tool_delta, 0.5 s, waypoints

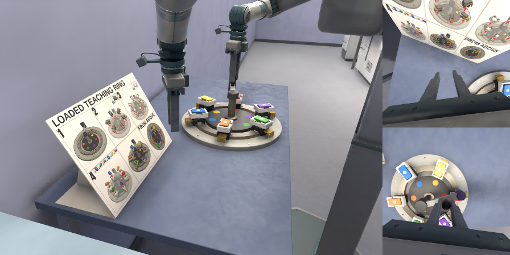R 192 361 1171, -1 100 1, 49 0 87, 26. L -50 380 752, 0 100 0, -21 0 98, 41. Base. Camera 546, 1 46 89, 100 -1 0

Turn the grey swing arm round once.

R397479501500498627498 L501500500500500500499 B500500500
